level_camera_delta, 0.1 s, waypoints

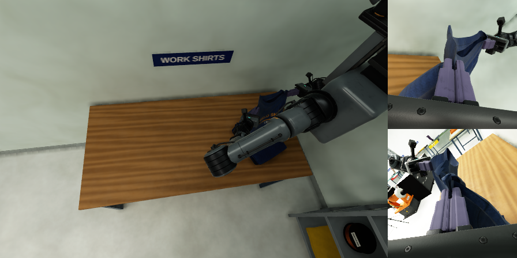R 661 878 702, -96 14 -26, -18 44 88, 3. L 439 879 573, 57 15 81, 77 -44 -46, 4. Base. Camera 1271, 7 89 44, 100 -8 0

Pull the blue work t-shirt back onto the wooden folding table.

R499495501501500501497 L500494502502500501502 B500500500
